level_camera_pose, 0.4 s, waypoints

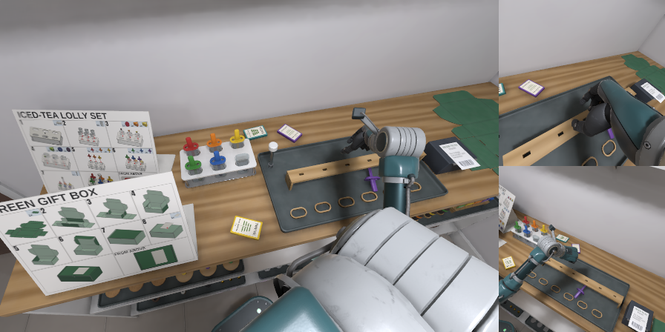R 309 529 455, -31 92 25, 59 -2 81, 21, tips 15 22 125, 16 72 126, 7 44 74, -10 40 66, -21 39 60. Base. Head -34 54. Camera 1590, 0 81 58, 100 0 0
R577632364469592525559498581021t500500500i500500500m500500500r500500500l500500500 B500500500 E500500

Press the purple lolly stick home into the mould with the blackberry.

R596641358477587544587498549020
